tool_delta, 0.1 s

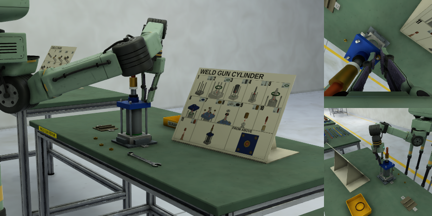R -54 237 1654, -14 99 3, 95 14 -28, 12. Base. Camera 408, 0 17 99, 100 0 0

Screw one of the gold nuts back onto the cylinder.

R500502501501499547495 B500500500
